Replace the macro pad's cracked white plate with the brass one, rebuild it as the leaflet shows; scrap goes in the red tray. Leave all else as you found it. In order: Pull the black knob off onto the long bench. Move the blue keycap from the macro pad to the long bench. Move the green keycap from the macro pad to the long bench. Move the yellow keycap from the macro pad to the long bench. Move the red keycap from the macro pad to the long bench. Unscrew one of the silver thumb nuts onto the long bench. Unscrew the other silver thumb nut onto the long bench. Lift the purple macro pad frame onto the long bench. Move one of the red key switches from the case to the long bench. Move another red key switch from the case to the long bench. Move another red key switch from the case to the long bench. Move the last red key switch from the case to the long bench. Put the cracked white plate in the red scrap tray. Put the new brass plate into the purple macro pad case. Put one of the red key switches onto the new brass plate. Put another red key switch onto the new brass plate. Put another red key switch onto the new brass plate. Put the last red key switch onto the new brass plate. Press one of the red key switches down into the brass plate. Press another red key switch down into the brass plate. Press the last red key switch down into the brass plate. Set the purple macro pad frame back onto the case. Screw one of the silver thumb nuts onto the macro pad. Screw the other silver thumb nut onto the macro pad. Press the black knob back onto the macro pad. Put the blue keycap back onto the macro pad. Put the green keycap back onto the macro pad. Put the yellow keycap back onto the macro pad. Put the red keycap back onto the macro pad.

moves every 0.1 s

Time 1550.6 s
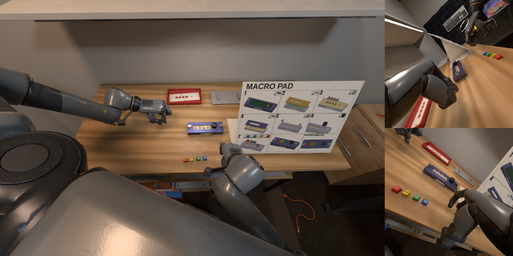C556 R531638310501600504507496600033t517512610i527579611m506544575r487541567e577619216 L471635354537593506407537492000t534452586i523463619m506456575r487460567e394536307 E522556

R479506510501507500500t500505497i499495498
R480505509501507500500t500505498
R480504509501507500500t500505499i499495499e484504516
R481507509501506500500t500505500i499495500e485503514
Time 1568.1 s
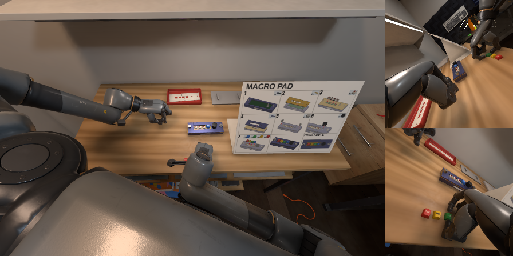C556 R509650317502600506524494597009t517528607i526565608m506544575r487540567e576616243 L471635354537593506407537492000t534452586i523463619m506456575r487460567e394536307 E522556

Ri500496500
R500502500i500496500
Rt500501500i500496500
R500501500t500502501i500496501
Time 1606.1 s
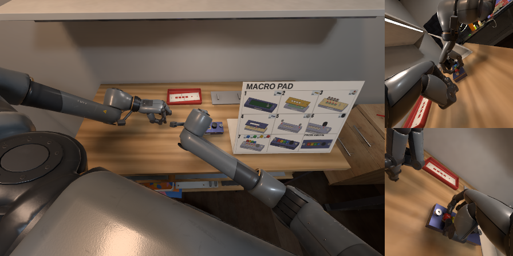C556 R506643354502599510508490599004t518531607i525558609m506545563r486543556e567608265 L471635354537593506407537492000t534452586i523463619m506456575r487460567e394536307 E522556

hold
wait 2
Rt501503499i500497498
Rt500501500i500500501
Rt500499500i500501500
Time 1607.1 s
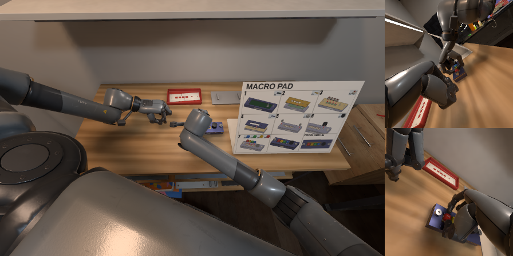C556 R506643354502599510508490599009t517528608i525561610m506545563r486543556e567608265 L471635354537593506407537492000t534452586i523463619m506456575r487460567e394536307 E522556

Rt500496500i501507499m500498507r500498506
Rt500499500m500498507r500498508
Rt500501500m500500507
Rr500500504
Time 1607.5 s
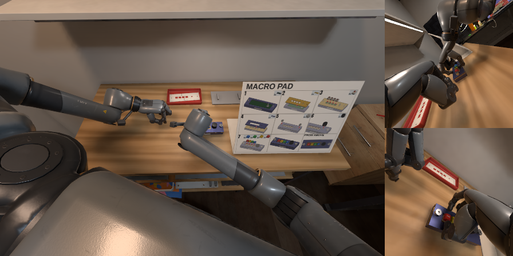C556 R506643354502599510508490599013t517525608i526567609m506543571r487540564e567608265 L471635354537593506407537492000t534452586i523463619m506456575r487460567e394536307 E522556

Rm500501504
Rr500500502
hold
hold
R500494500t500499500
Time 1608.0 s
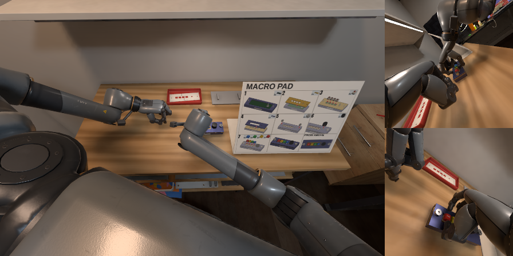C556 R506642354502599510508490599014t517525608i526567609m506544575r487540567e567608265 L471635354537593506407537492000t534452586i523463619m506456575r487460567e394536307 E522556

R500487498t500497500i500503500
R500481494499501500500t500496500i501504500
R502480488499503500500t500497500i500502500
R503482482499504500500t500493500i501506500
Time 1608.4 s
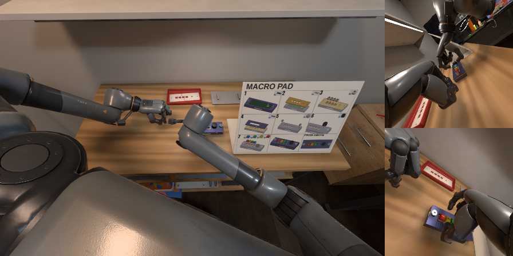C556 R507635350502600509511491599019t517522608i526571609m506544575r487540567e567608265 L471635354537593506407537492000t534452586i523463619m506456575r487460567e394536307 E522556

R505485478498504500500t500497500i500503500
R505487476498504501500t500493501i501508501
R506488476498504501500t500498500i500502500
R506491475498503500500t500493505i501507505
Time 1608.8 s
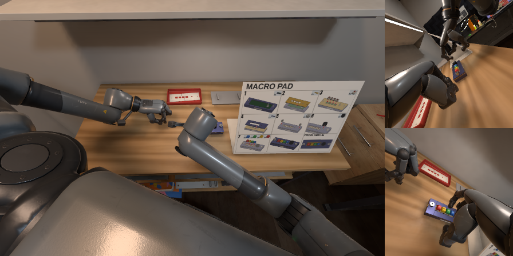C556 R509630342501600507516493598028t517516608i527577610m506544575r487540567e568611260 L471635354537593506407537492000t534452586i523463619m506456575r487460567e394536307 E522556

R506494474t500496504i500502501e508504489
R505497472t500493507i501507507
R505497472i500503503
R505496472t500493508i501508511
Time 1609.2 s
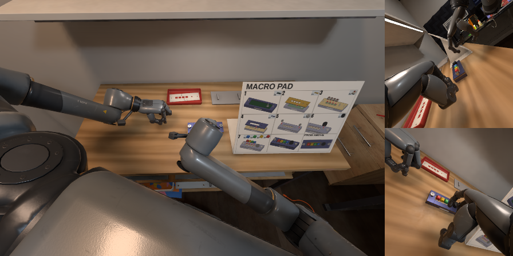C556 R511627328502600506517493598038t517509615i527583616m506544575r487540567e572613254 L471635354537593506407537492000t534452586i523463619m506456575r487460567e394536307 E522556

R505496473t500496506i500504506
R504497477t500496506i500503507
R502498481t500498503i500501502
R502498487t500495503i501506503
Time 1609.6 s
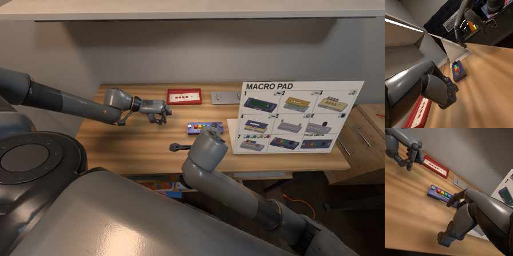C556 R513626319502600506517493598046t517504622i527589624m506544575r487540567e574615248 L471635354537593506407537492000t534452586i523463619m506456575r487460567e394536307 E522556

R501499491t500488501i501511501
R500499496t500486500i501514500
R500499499t500488499i501511499
Rt500493499
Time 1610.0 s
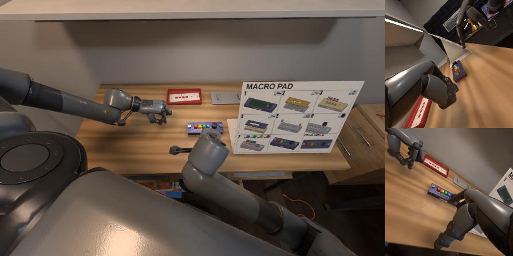C556 R513626317502600506517494598067t517490623i529604624m506544575r487540567e575615247 L471635354537593506407537492000t534452586i523463619m506456575r487460567e394536307 E522556

hold
hold
hold
R501499498 L496496498500499501500
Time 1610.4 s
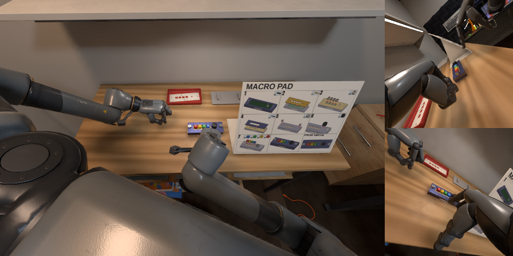C556 R513625317502600506517494598070t517487622i529604624m506544575r487540567e575615247 L471635354536593506407537491000t534452586i523463619m506456575r487460567e394536307 E522556

R502498496 L491492495500498502500
R502497493 L486487493499497503500
R503496492 L482485492499496504500
R504496492 L481484491499496505500
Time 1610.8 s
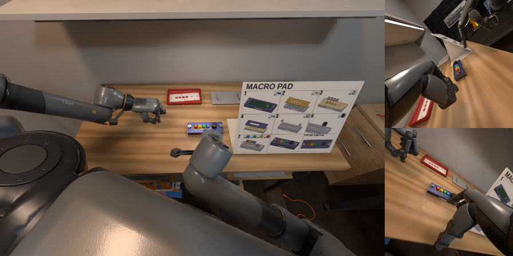C556 R514624315502600506517494598070t517487622i529604624m506544575r487540567e575616246 L465629351531595507406532486000t534452586i523463619m506456575r487460567e390532300 E522556

R504496492 L480484492499496505500
R503496492 L481484493499496504500
R503496493e505499499 L482485492499496504500
R503496494 L484487492499497504500
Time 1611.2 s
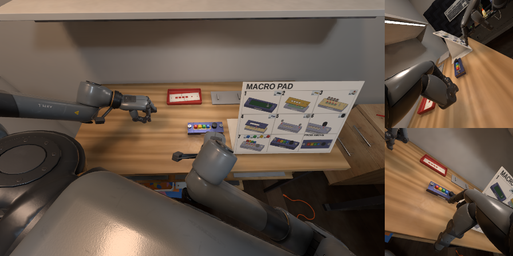C556 R515623312502600506517494598070t517487622i529604624m506544575r487540567e577616244 L457624348525597507405526481000t534452586i523463619m506456575r487460567e387528288 E522556

R503497494 L487489494499498503500
R502498496 L491492496499498502500
R501499498 L493495498
R501499499 L496498499500499501500
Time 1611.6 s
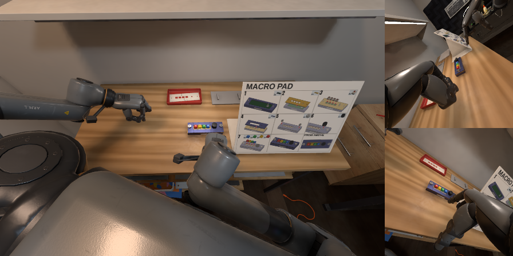C556 R516622310502600506517494598070t517487622i529604624m506544575r487540567e578616244 L453620346521597507405523478000t534452586i523463619m506456575r487460567e385526282 E522556

L498499500500500501500
hold
hold
Lt492502495i501493504
Lt491502501i501484506m500500504r500500501
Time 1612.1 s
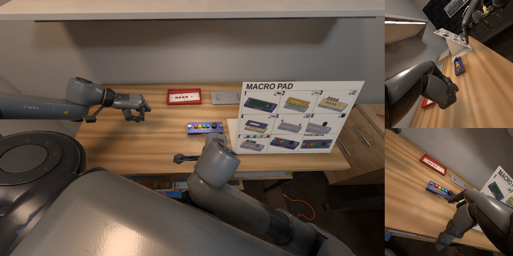C556 R516621310502600506517494598070t517487622i529604624m506544575r487540567e578616244 L452620346521598507405522478000t535452586i523464619m506456575r487460567e385526281 E522556

Lt491509519i503469510m500498520r500501513
Lt489531535i505439509m500477541r500492537
Lt484559535i506438505m500445544r497456552
Lt485557524m500446529r495439541
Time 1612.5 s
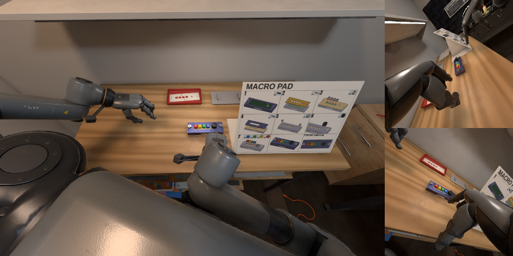C556 R516621310502600506517494598070t517487622i529604624m506544575r487540567e578616244 L452620346521598507405522478054t523487624i527410628m506424622r486440614e385526281 E522556

Lt491537503i502476495m500459510r496447518
Lt496516497m500480500r497468501
Lr499486498
hold
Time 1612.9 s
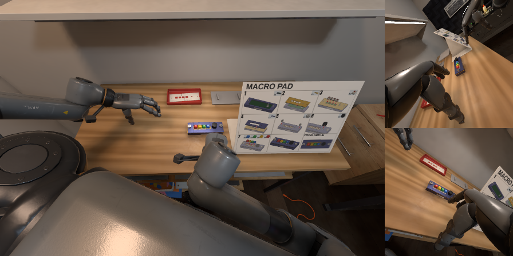C556 R516621310502600506517494598070t517487622i529604624m506544575r487540567e578616244 L452620346521598507405522478096t518512622i529395624m506394625r482396622e385526281 E522556

hold
hold
hold
hold
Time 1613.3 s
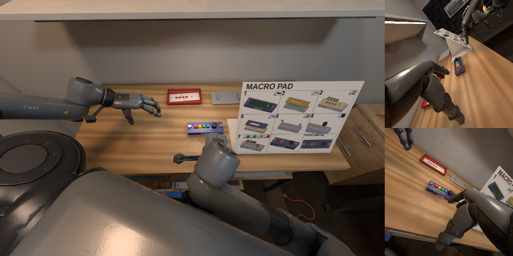C556 R516621310502600506517494598070t517487622i529604624m506544575r487540567e578616244 L452620346521598507405522478096t517513622i529394624m506393625r482394621e385526281 E522556

hold
hold
hold
